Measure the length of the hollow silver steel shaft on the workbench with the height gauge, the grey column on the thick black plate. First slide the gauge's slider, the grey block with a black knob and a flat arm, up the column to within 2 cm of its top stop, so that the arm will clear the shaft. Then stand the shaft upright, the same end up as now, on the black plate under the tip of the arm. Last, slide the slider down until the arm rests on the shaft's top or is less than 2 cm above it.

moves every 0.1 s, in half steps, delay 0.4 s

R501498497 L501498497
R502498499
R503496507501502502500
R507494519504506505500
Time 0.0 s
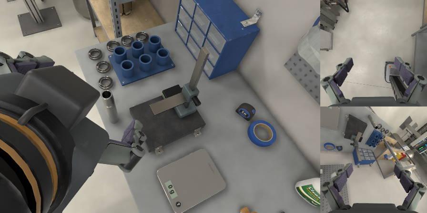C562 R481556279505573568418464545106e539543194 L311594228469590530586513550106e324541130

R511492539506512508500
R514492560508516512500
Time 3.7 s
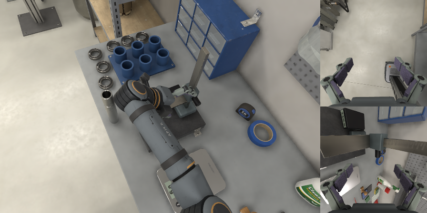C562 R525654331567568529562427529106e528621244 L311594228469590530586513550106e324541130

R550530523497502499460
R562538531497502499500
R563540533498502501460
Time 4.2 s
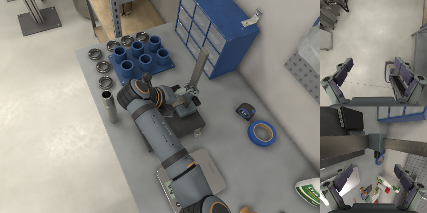C562 R528656332568568528561427529104e528622245 L311594228469590530586513550106e324541130

R527520512
R513510505
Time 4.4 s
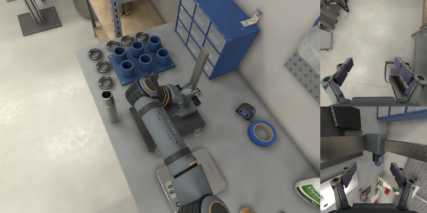C562 R534659335568568526562427530084e527622245 L311594228469590530586513550106e324541130

hold
R502500499500500500500
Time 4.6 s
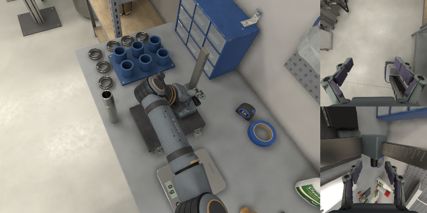C562 R538663338568569526562427530058e526623246 L311594228469590530586513550106e324541130

R499498498500500500460
R499498498500500500460
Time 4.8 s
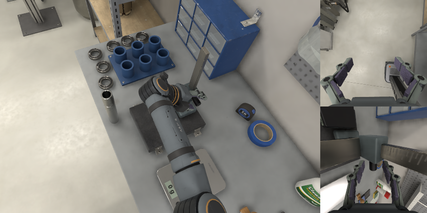C562 R541665339568568526562427530050e526623246 L311594228469590530586513550106e324541130

R499498498500500500460
R500498496500500500460
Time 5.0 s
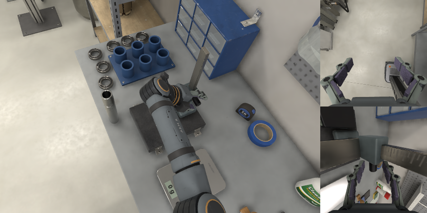C562 R541665339568568526562427530050e526623246 L311594228469590530586513550106e324541130

R500498496500500500469
hold
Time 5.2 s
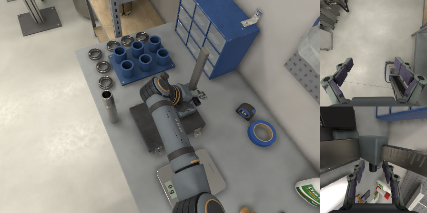C562 R541665339568568526562427530047e525623246 L311594228469590530586513550106e324541130

hold
hold
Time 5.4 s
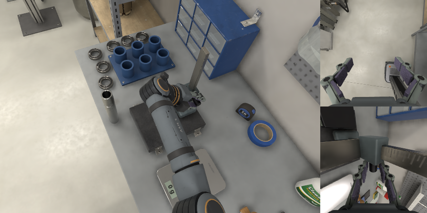C562 R541665339568568526562427530025e525624246 L311594228469590530586513550106e324541130

hold
hold
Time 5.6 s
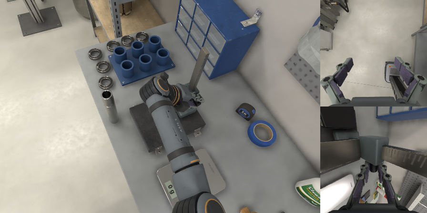C562 R541665339568568526562427530021e525624246 L311594228469590530586513550106e324541130

R501478497
R501456497
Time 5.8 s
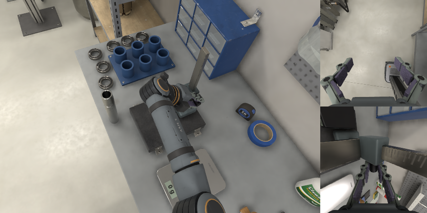C562 R541665339568568526562427530020e525623246 L311594228469590530586513550106e324541130

R501422497
R500394496
R500378496
R500374496
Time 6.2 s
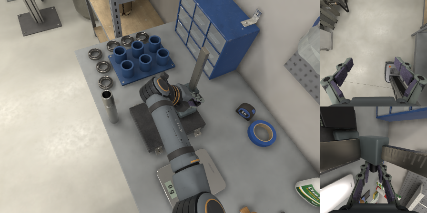C562 R541665339568569526562427530020e525623246 L311594228469590530586513550106e324541130

R500374496
R500376496
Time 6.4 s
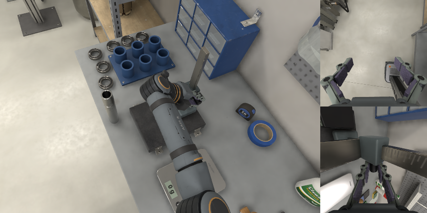C562 R541661339568569526562428531020e528620247 L311594229469590530586513550106e324541130

R500384496 L498500495
R498388495
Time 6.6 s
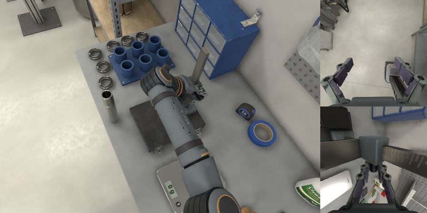C562 R541652339567569526562428531020e531615248 L312594229469590530586513550106e324542130

R499410494
R499432494
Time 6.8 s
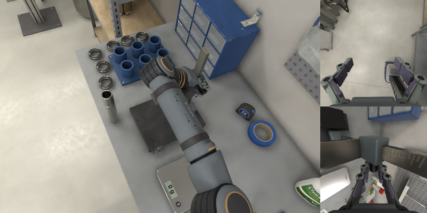C562 R541643339567570525562428531020e533609249 L311594229469590530586513550106e324542129

R499460494
hold
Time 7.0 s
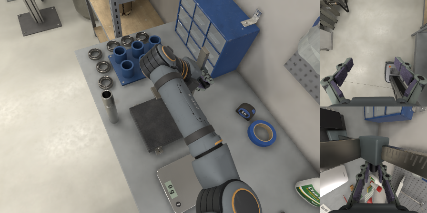C562 R541633339567570525562428531020e534604250 L311594229469590530586513550106e324541130

hold
hold
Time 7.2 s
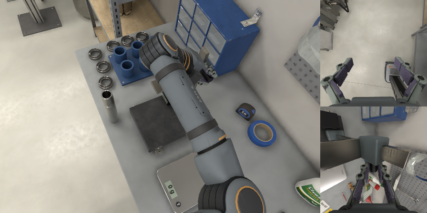C562 R541626340567570525562428531020e535601252 L312594229469590530586513550106e324541130

hold
R497490493500500500500
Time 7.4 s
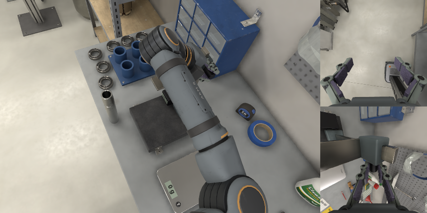C562 R541622339567570525562428531020e535600252 L311594229469590530586513550106e324541130

hold
hold
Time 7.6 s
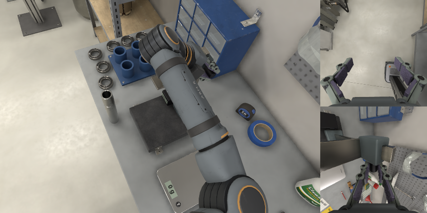C562 R541622339567569525562428531020e535600252 L311594229469590530586513550106e324541130

hold
R499498494500500500529
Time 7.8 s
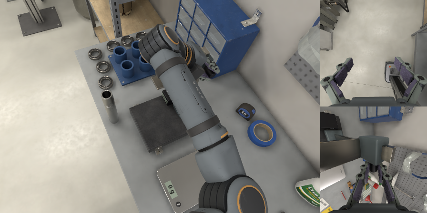C562 R541622339568569525562428531020e535600252 L311594229469590530586513550106e324541130

hold
hold
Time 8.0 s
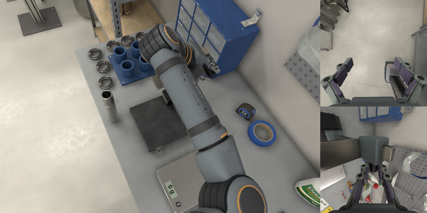C562 R541621339568569525562428531020e535600252 L311594229469590530586513550106e324541130

hold
hold
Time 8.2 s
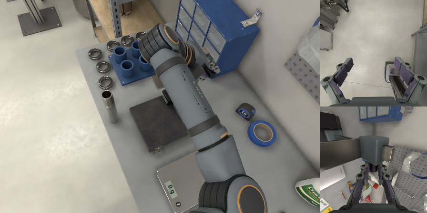C562 R541621339568569525562428531020e534600252 L312594229469590530586513550106e324541130

hold
hold
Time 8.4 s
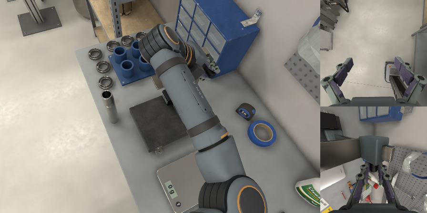C562 R541621339568569526562428531020e535600252 L311594228469590530586513550106e324541130

hold
hold
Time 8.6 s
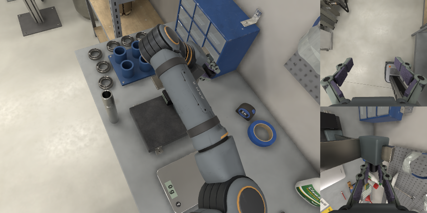C562 R541621339567569526562428531021e534600252 L311594228469590530586513550106e324541130

hold
hold
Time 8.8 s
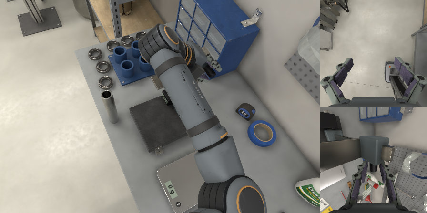C562 R541621339568569525562428531040e534600252 L311594228469590530586513550106e324541130

hold
hold
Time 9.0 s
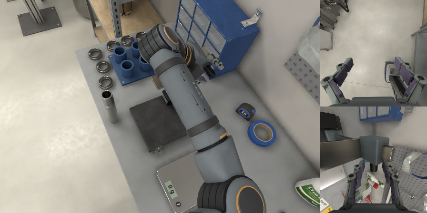C562 R541621339568569525562428531050e534601252 L311594228469590530586513550106e324541130

R500498496
R500498496504500498500
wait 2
R499496494
hold
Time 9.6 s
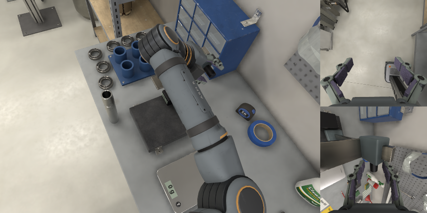C562 R541621339568569525562428531050e534601252 L311594228469590530586513550106e324541130

hold
R485480491502500504500
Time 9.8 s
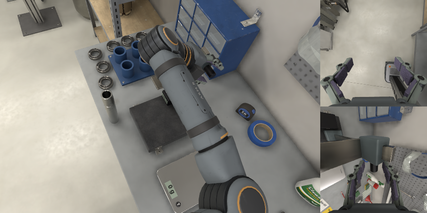C562 R541622339568568526562427530050e535600252 L311594228469590530586513550106e324541130

R466462487506500508500
R434446482513500518500
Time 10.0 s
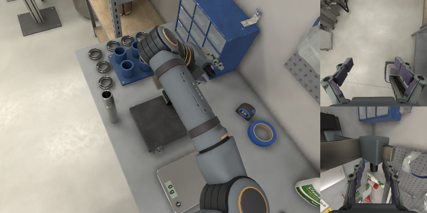C562 R541622339568568526562427530050e535600252 L311594228469590530586513550106e324541130

R405444475519500527500
R384456472522498534500
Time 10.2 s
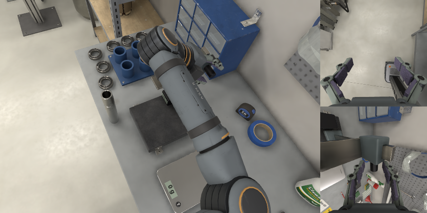C562 R540621339568568526562427530050e535599252 L311594228469590530586513550106e324541130

R371474473526496537500
R368498475526494537500
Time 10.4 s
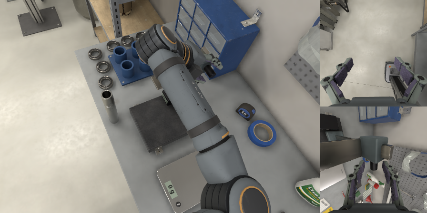C562 R538619339567569527563428529050e535599252 L311594228469590530586513550106e325541130

R367514477526494537507
R368534481524494538500
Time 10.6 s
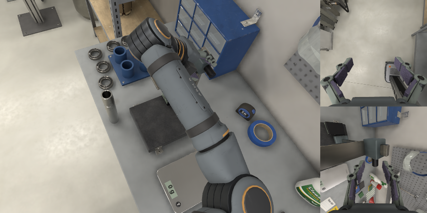C562 R531615337562572531568431526050e535597252 L311594228469590530586513550106e325541130

R372548484524494538518
R380564487524494538500
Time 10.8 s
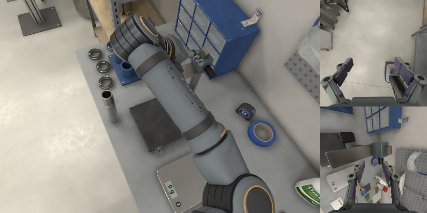C562 R520612335554575537574436521050e535596253 L311594228469590530586513550106e325541130

R389576487523494536513
R397588486521496537500
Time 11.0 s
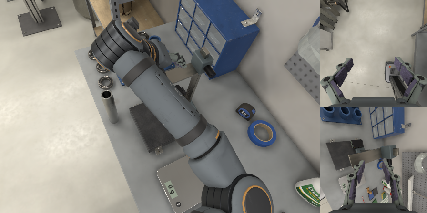C562 R509612333546577544580442518051e535597253 L311594228469590530586513550106e325541130

R405598484518498536500
R415606482517500536500
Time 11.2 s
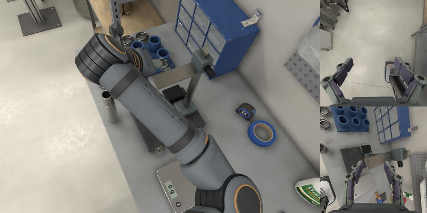C562 R498616332537578550585450515062e533603253 L311594228469590530586513550106e325541130

R425610481515502537500
R438608484514504535500
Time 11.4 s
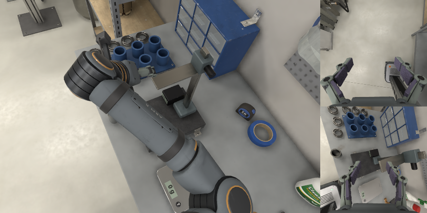C562 R489622331529578556590458513074e531608252 L311594228469590530586513550106e325541130

R448602488512506532500
R463584495509504524500
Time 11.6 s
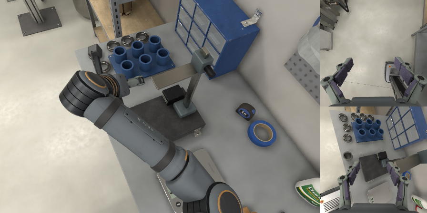C562 R480630330520577561593466512075e529615250 L311594228469590530586513550106e325541130

R475562498506502517500
R487536500
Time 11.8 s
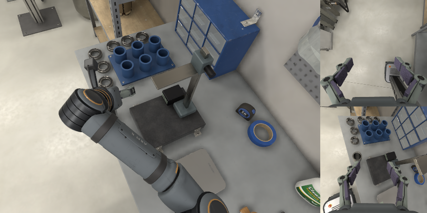C562 R473640329513576564596475510075e526624245 L311594228469590530586513550106e325541130

hold
R501504497501500502500
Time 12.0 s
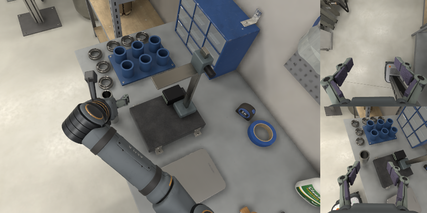C562 R469648328507574567599484507075e523631239 L311594228469590530586513550106e325541130

hold
hold
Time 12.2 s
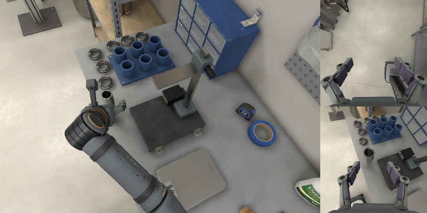C562 R466655328503573568599490506075e520636235 L311594228469590530586513550106e325541130

R495520504502502504500
R490542511503502507500
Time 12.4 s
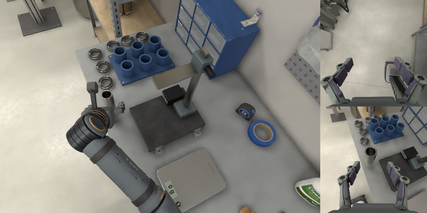C562 R465657328502573568599492506075e519637233 L311594228469590530586513550106e325541130

R486570526503504512500
R486586537505504511500
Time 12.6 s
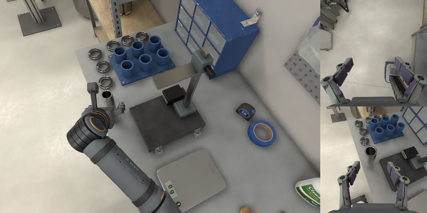C562 R465657328502573568599492506075e519637233 L311594228469590530586513550106e324541130

R490586544504502509500
R492576545503500507500
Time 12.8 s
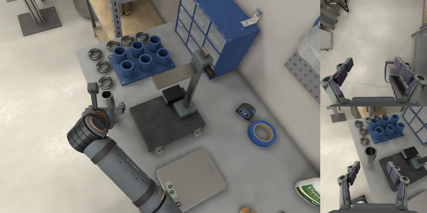C562 R465657328502573569600492506075e519637233 L311594228469590530586513550106e325541130

R496554539
R500536529
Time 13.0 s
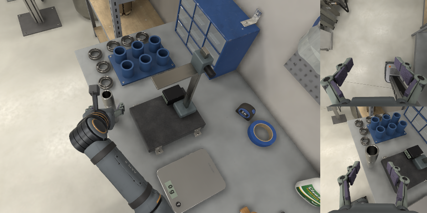C562 R464663330500572569600495505075e515641230 L311594228469590530586513550106e325541130

R500518515
hold
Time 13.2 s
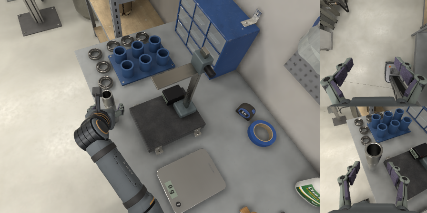C562 R463671334499571570600498503075e509645229 L311594228469590530586513550106e325541130

hold
R501500497500502500460
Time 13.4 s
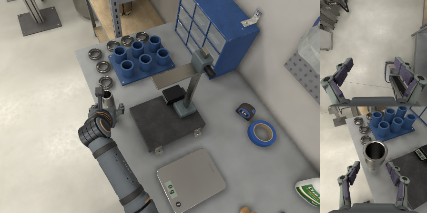C562 R462676338498571570600500504075e506646229 L311594228469590530586513550106e325541130

R502500499500502500460
R502500499500500500460
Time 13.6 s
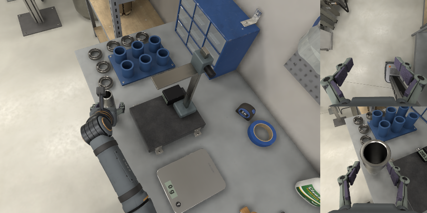C562 R462679340497571570600500504075e504647230 L311594228469590530586513550106e324541130

R502498499
R501498497500500500460
